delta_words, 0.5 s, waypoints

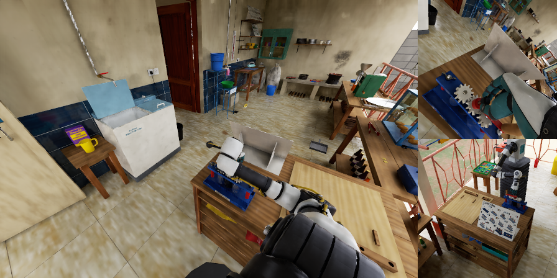R 117 538 513, 0 100 -1, 40 1 92, 13, tips 15 31 125, 21 59 125, 4 59 126, -12 53 122, -28 55 109. Base. Head -40 36. Camera 1547, 0 59 81, 100 0 0

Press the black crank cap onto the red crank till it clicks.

R left 4 down 10 tipright 6 close 13t500517495i499493498m501490495r500500500 B500500500
